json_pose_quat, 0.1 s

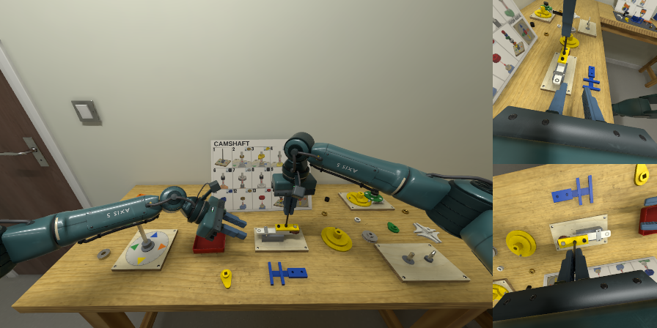R 500 -134 958, 2 0 -100, -6 100 0, 4. L 457 8 925, 0 -85 -53, -100 0 0, 30. Base. Camera 120 -1 1313, 89 -1 -46, -1 -100 0
{"right": {"position": [0.500, -0.134, 0.958], "rotation": [0.010, -0.028, 1.000, 0.001], "gripper": 0.004}, "left": {"position": [0.457, 0.008, 0.925], "rotation": [0.342, 0.617, -0.619, 0.343], "gripper": 0.030}, "base": [0.000, 0.000, 0.000]}

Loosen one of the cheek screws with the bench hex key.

{"right": {"position": [0.499, -0.135, 0.954], "rotation": [0.007, -0.094, 0.996, 0.003], "gripper": 0.000}}
